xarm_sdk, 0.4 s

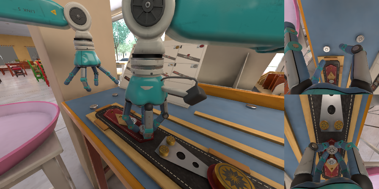R 346 46 897, 0 1 -100, -27 96 1, 25, tips 0 -18 124, 19 0 123, 0 21 124, -19 0 123. L 485 282 944, 0 0 -100, 97 25 0, 54, tips 0 34 123, 97 0 108, 0 -34 123, -96 0 108. Base. Camera 168 18 1056, 91 18 -38, 19 -98 0
right.set_servo_cartesian([346.3, 45.5, 897.2, 179.6, 0.2, -164.1])
right.set_gripper_position(168)
right.move_thumb(0.0, -17.6, 123.6)
right.move_index(19.1, 0.0, 123.1)
right.move_middle(0.0, 20.7, 123.5)
right.move_ring(-19.4, 0.0, 122.9)
left.set_servo_cartesian([485.2, 281.5, 944.3, -180.0, -0.1, 104.4])
left.set_gripper_position(366)
left.move_thumb(0.0, 33.7, 123.3)
left.move_index(96.6, 0.0, 108.2)
left.move_middle(0.0, -33.9, 123.3)
left.move_ring(-96.0, 0.0, 108.3)
base.move(0.0, 0.0, 0.0)

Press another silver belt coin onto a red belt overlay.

right.set_servo_cartesian([347.9, 45.7, 890.8, 180.1, 0.1, -164.1])
right.set_gripper_position(67)
right.move_thumb(0.0, -14.1, 122.2)
right.move_index(15.7, 0.0, 121.7)
right.move_middle(0.0, 16.5, 121.9)
right.move_ring(-15.5, 1.0, 121.3)
left.set_gripper_position(367)
left.move_thumb(0.0, 34.3, 123.7)
left.move_index(96.5, 0.0, 108.3)
left.move_middle(0.0, -34.1, 123.3)
left.move_ring(-96.1, 0.0, 108.2)
